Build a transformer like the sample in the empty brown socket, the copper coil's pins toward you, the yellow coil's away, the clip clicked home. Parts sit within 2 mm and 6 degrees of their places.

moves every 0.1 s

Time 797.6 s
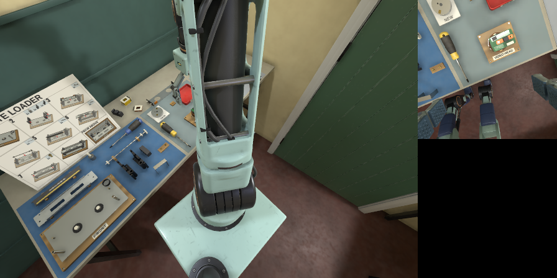C559 R486625379503600498574499568138e500503305

hold
B501499500
B502496501
B504491503
B506486504
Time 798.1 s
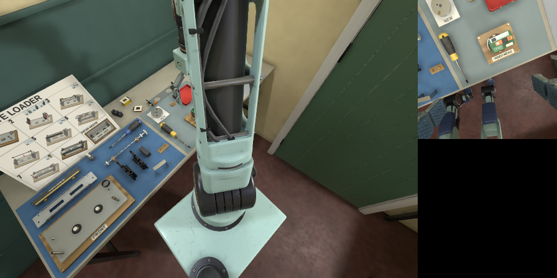C559 R486625379503600498574499568138e500502305

B508482505
B510478506
B512475508
B514472509
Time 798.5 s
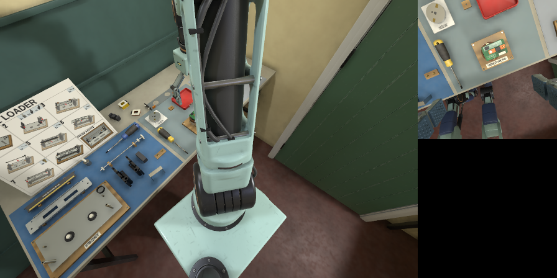C559 R486625379503600498574499568138e500503305

B515469509
B516467510
B517465510
B518464511
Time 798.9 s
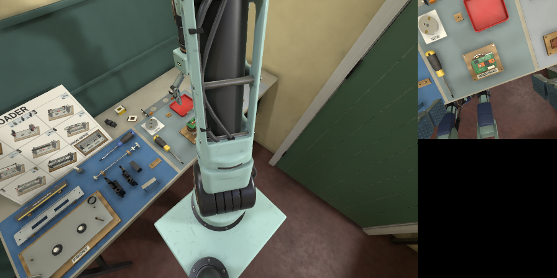C559 R486625379503600498574499568138e501503307

B518464511
B518463511
B517463511
B517464511
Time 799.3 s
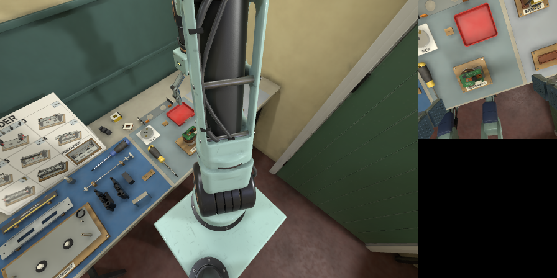C559 R486625379503600498574499568138e501503307

B516465510
B515468509
B514470509
B513474508
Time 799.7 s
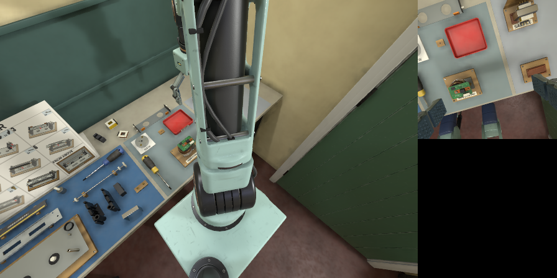C559 R486625379503600498574499568138e500503305

B512477507
B510480506
B507484505
B505488504
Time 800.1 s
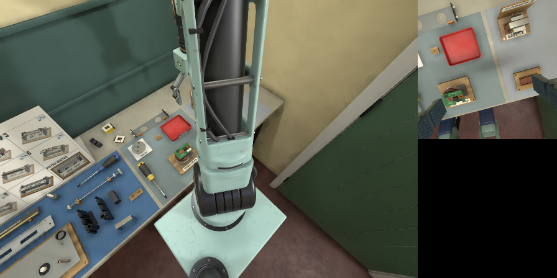C559 R486626379503600498574499568138e500503305

B504492502
hold
hold
hold
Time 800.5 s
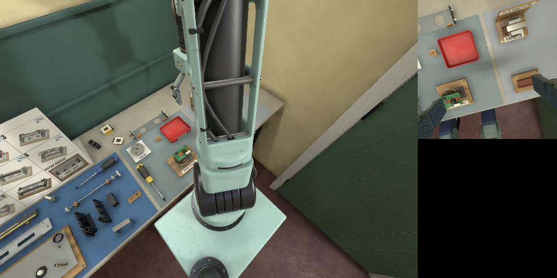C559 R486626379503600498574499568138e500503305

hold
hold
R493500500500496500496
R485501499501492501489
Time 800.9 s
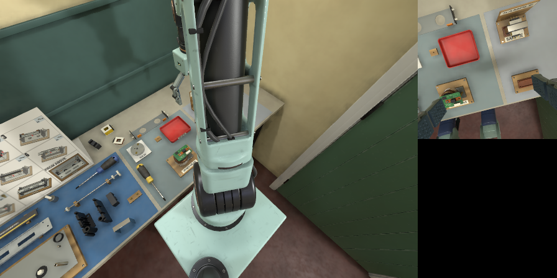C559 R486625379503600498573499568138e500503305

R478502498502488502500
R474502497502484502490
R471502497502483502500
R470503497501483503492
